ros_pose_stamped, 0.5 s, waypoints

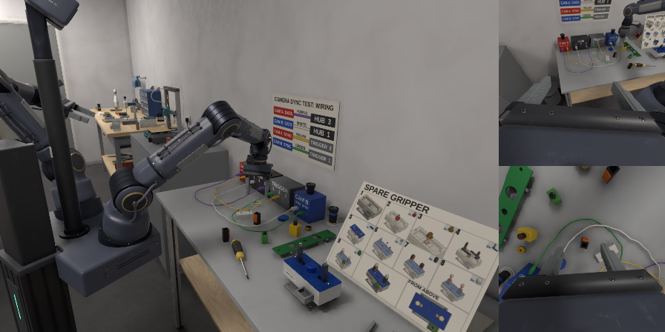R 532 -331 1007, -12 -4 -99, -31 95 0, 66. L 251 341 1284, 69 -58 -43, -66 -75 -5, 110. Base. Camera -452 -1004 1497, 77 56 -30, 59 -81 0
right_pose: {position: {x: 0.5318, y: -0.3310, z: 1.0072}, orientation: {x: 0.156, y: -0.986, z: 0.010, w: 0.063}}
right_gripper: {position: 0.0662}
left_pose: {position: {x: 0.2508, y: 0.3406, z: 1.2838}, orientation: {x: 0.788, y: -0.311, z: 0.505, w: 0.165}}
left_gripper: {position: 0.1100}
base: {forward: 0.0000, left: 0.0000, turn_left: 0.000}

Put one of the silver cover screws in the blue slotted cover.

right_pose: {position: {x: 0.5829, y: -0.2535, z: 0.9423}, orientation: {x: 0.044, y: -0.999, z: -0.002, w: 0.001}}
left_pose: {position: {x: 0.2507, y: 0.3409, z: 1.2838}, orientation: {x: 0.787, y: -0.311, z: 0.505, w: 0.166}}
base: {forward: 0.0000, left: 0.0001, turn_left: 0.000}
